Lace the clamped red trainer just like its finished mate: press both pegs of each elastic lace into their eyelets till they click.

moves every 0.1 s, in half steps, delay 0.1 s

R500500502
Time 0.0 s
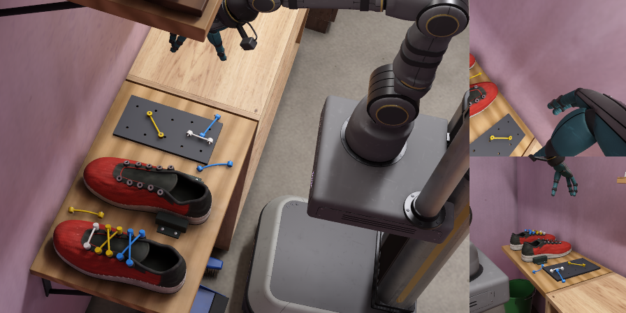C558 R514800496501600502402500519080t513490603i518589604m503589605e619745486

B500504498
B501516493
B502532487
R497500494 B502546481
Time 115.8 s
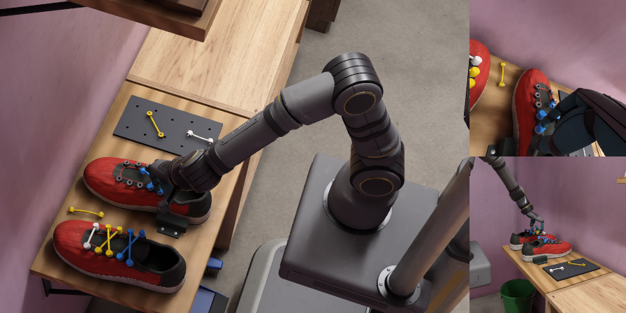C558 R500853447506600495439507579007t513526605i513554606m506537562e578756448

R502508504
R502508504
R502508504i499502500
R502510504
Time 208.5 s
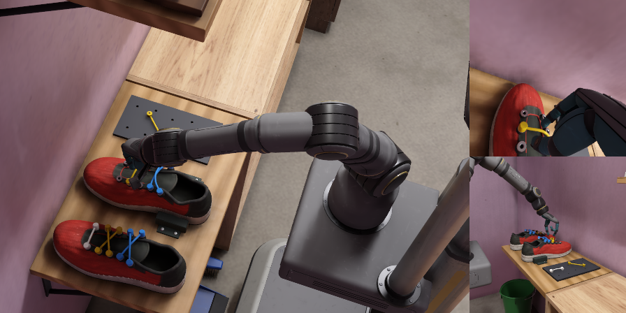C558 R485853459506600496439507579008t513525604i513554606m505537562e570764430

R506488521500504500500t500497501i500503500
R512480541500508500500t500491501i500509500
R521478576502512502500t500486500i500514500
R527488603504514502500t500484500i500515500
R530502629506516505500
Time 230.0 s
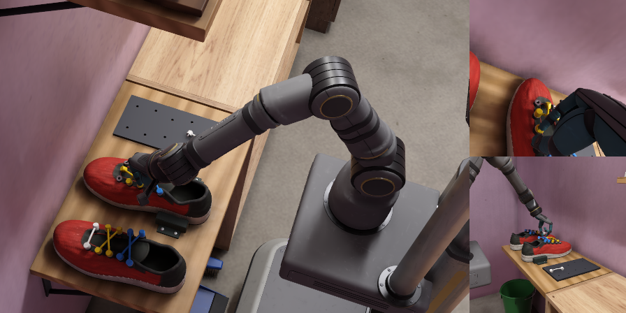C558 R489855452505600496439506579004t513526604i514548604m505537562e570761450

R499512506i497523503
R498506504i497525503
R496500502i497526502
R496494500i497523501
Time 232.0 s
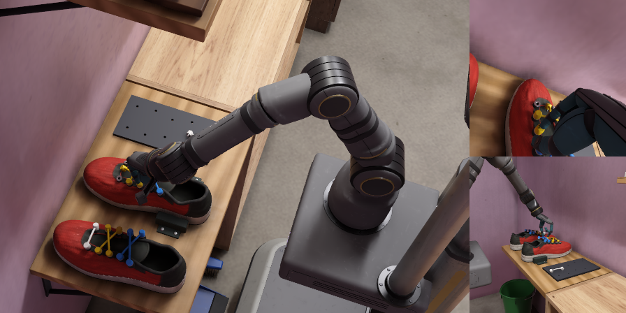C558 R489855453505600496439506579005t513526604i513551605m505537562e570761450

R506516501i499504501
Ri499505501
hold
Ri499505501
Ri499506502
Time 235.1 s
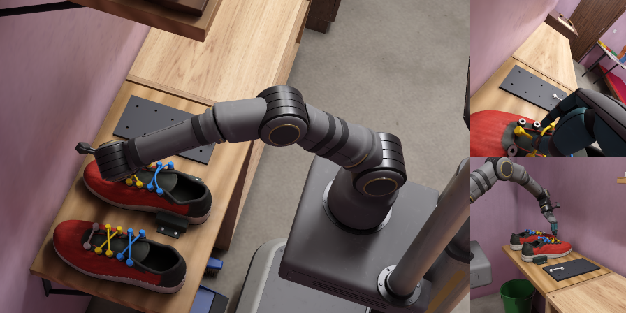C558 R484852465486599507558502582006t513526604i513553605m505537562e550780446

R496500504504522502500
hold
hold
hold
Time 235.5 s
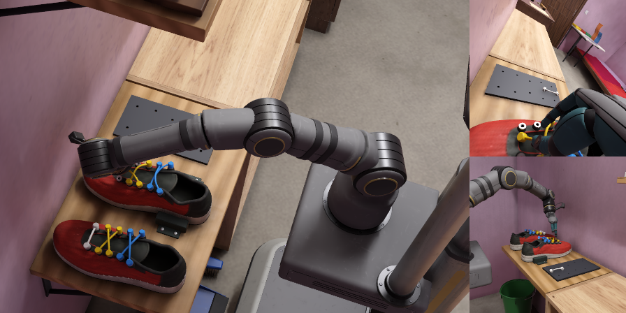C558 R483853466487598514577501564006t513526604i513553605m505537562e546787445

R500510504484496501500
R499524506472494501500
R499532506472494501500
R500532504480496502500
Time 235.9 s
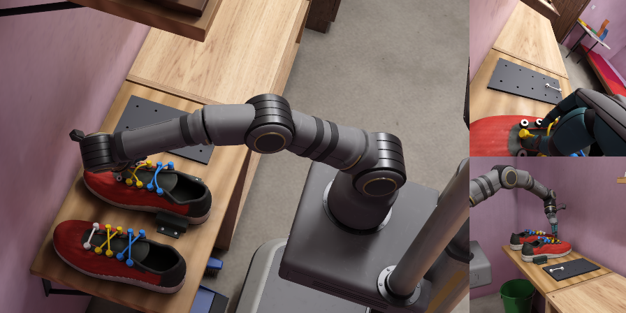C558 R483855466487599505576507565006t513526604i513553605m505537562e547786447

R500522502
R500512500
hold
hold
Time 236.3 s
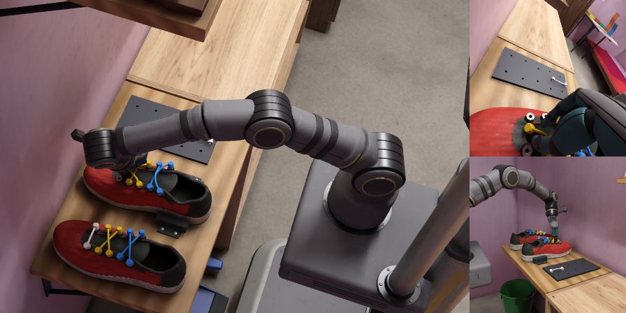C558 R483859466486599499575511565006t513526604i513553605m505537562e547786449

hold
Rt500501500i500497500
Rt500504500i500495500
hold
Rt500504500i500495500
Rt500504500i501495500
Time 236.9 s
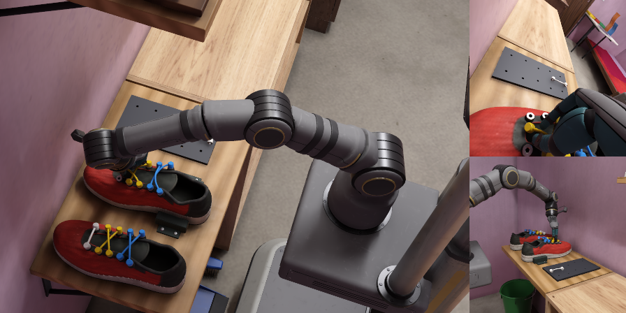C558 R483859466486599499575511565002t513529604i513550605m505537562e547786449

Ri501495500
Rt500504500i501494499
Rt500504500i501494499
Rt500505500
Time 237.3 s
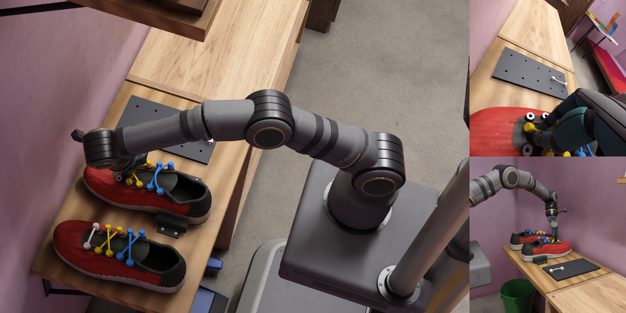C558 R483859466486599499575511565000t513531605i514545606m505537562e547786449

Rt500506500i501494499
Rt500507499i501494498
Rt500505498
Rt500509496i501489496m500500498
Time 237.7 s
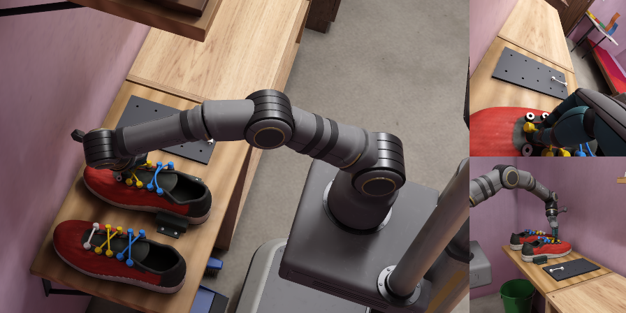C558 R483859465486599499575511565000t513533606i514546606m505537562e547786449

Ri501488496m500500497
R502498502502502500500
R506488501507512507500m500500497
R510480499513524513500m500500497
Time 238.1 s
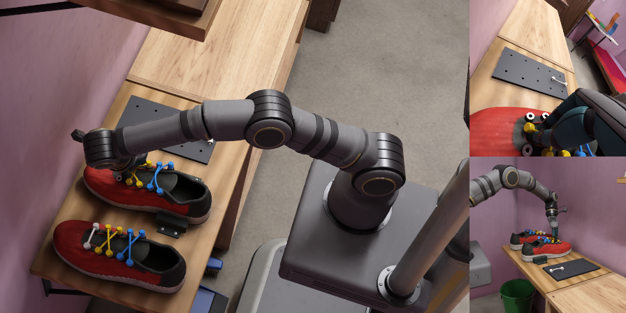C558 R483859466486599499575511565000t513532605i514544606m505537559e547786449

R514478499518542518500
R516482501522558518500m500500497
R520492504523568514500e496514457
R520498504521568510500e491534427
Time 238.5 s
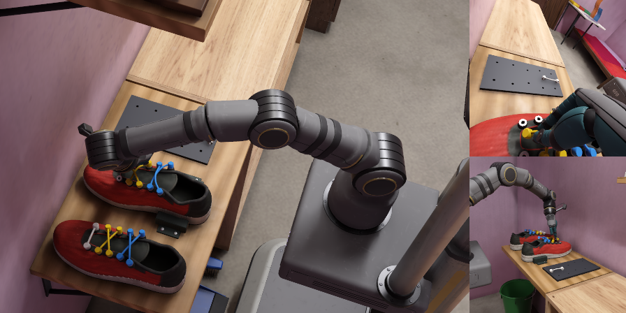C558 R485856466479597512586513550000t513532605i514543606m506537556e548783447

R518500506519564508500m500501499e488552409
R514498505518560506500e484574414
R510496505516552503500e484582434
R506496501510534503500e488562459
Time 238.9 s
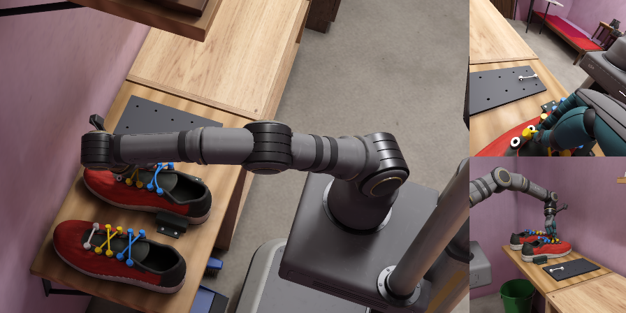C558 R489856467483593531598513515000t513531605i514543606m505538554e546791434

R502498500
Rt501511497
hold
hold
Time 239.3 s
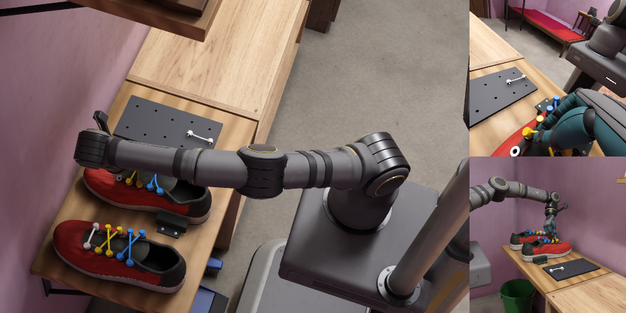C558 R490855467487592537599514501000t512532605i514543606m505538554e545799429

hold
hold
hold
hold
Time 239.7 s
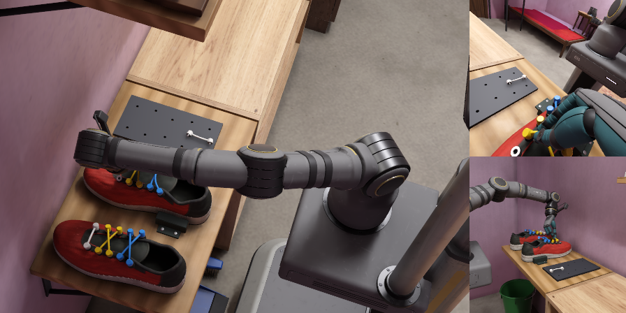C558 R490855467487592537599514501000t512532605i514543606m505538554e545799429

hold
R499498506
R499498508
R499500510
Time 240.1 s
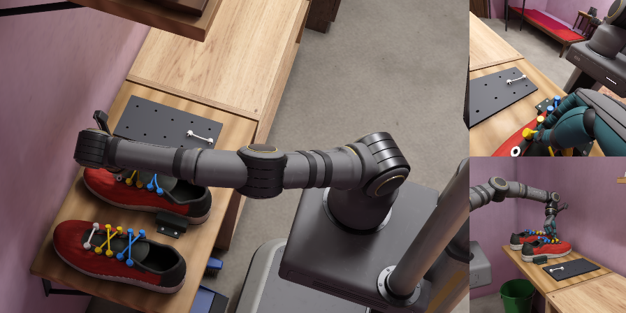C558 R490855467487592537599514501000t512532605i514543606m505538554e545799429

R501502508
R501504506
R502504502
hold
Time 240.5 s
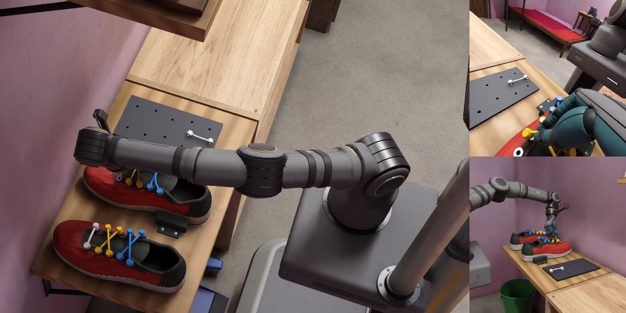C558 R490856468487592537599514501000t512532605i514543606m505538554e545799430

R500502502
hold
hold
hold
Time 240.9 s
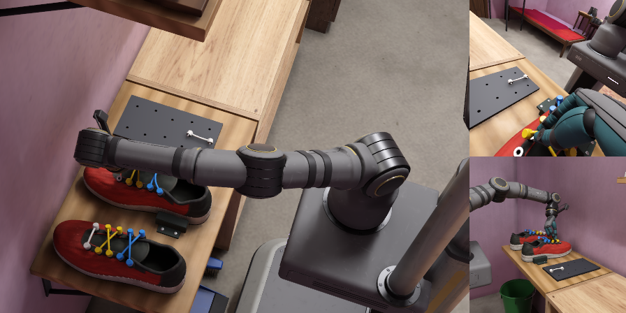C558 R490856468487592537599514501000t512532605i514543606m505538554e544799430

hold
R504498500502508500500e495520491
R506498499504516498500e493540489
R506500497506522499500e491558489
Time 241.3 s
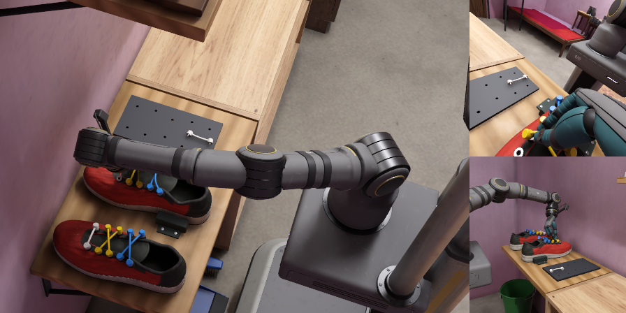C558 R490856468487592538599514500000t512532605i514544606m505538554e544800430

R505500494506520499500e493560493
R506500497504518500500e495554493
R509500495504514500500e497546492
R506500497502510500500e498532496
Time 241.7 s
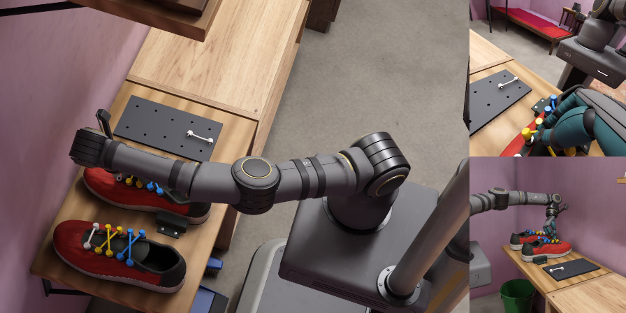C558 R492856467493590542598514488000t512533605i514544606m505538554e543809428

hold
hold
hold
hold
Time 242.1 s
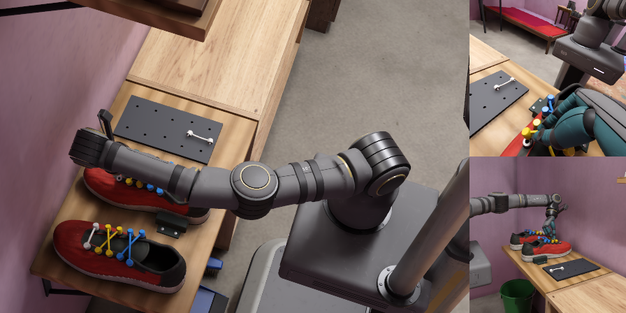C558 R492856467494590543598514485000t512533605i514544606m505538554e543813427

hold
R498496502500498500500
R496492504500496500500t501509497i502491497
R494492503500494500500t501508498i502492498m500499501
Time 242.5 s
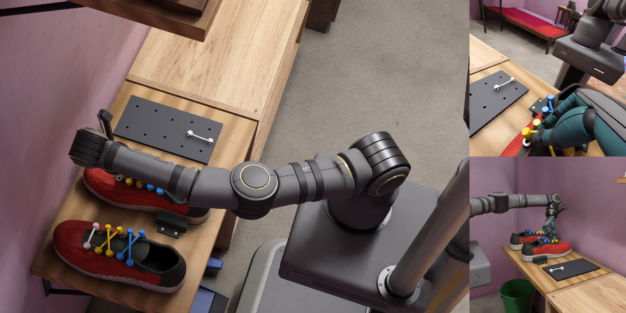C558 R492856466494590543598514485000t512533605i514544606m505538554e543813428

R494496503500494500500
R494500503500494500500
Ri500492497m500500501
R498502504t500509497
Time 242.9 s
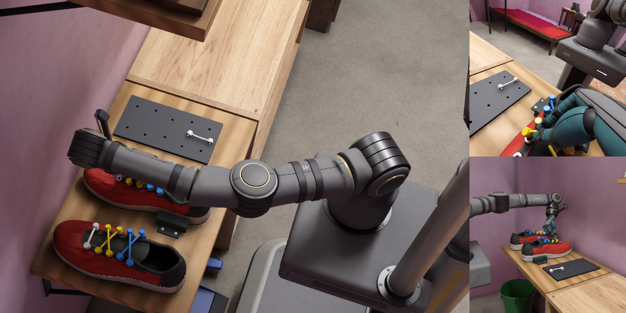C558 R491855467493590543598514488000t513532606i515544606m506537555e543813428

R498502502
R500504500t500509497i501492497
R500506500t501510497
Rm500500499
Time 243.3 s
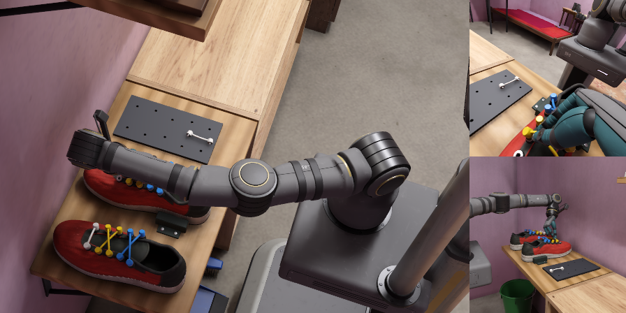C558 R491856467492590543598514489000t513532605i514542605m505537556e542813429

hold
Ri502492497
Rt501511497
hold
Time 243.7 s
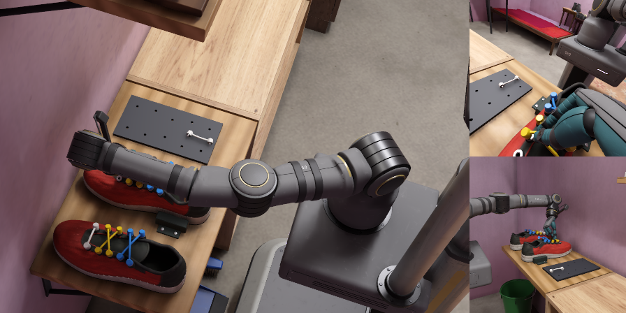C558 R491856467492590543598514489000t513533605i514542605m506537555e542813429

Ri501491497
hold
R502498502t500511496m500500499
R504498500500498500500i500490496
R506498501
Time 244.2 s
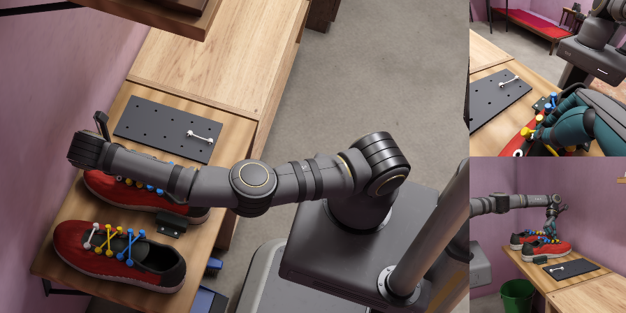C558 R491856467492590543598514489000t514533605i516543605m506537555e543813429

R506500499
R506500499500498500500
R506500499
R506498501500498500500
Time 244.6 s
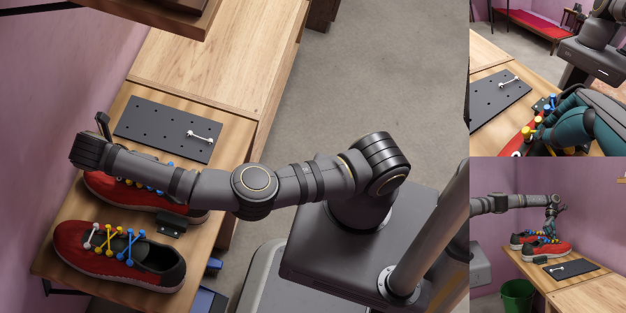C558 R491856466492590543599514490000t513534605i514543606m506537554e543813427

hold
hold
hold
hold
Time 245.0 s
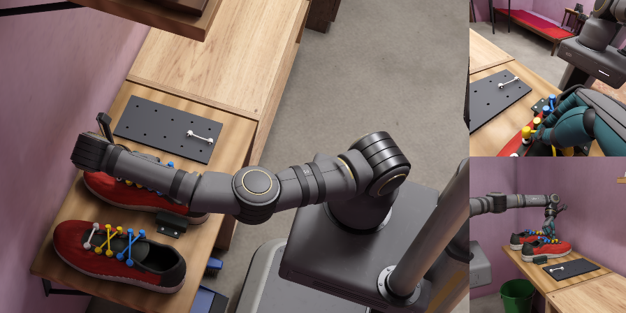C558 R492856466491590543599514491000t513534605i514543605m506537554e544813425

hold
R502496502501494510500
R504494504500488520500
R508494505501482534500
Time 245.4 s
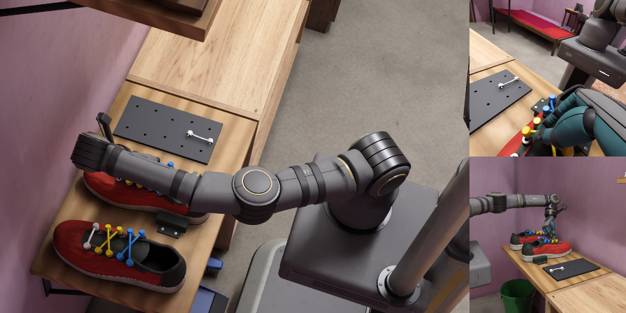C558 R492856466490590543599514492000t513534605i514543605m506537554e544813424

R509498507502478540500
R507500507503482532500
hold
R502498504
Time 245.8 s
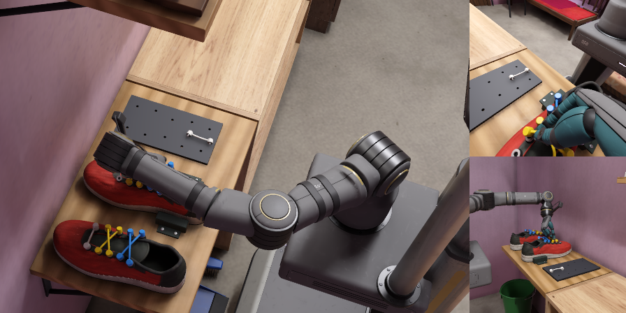C558 R492856467468585541594534503000t513534605i514543606m506537554e552811410

hold
Rt501510497
hold
hold
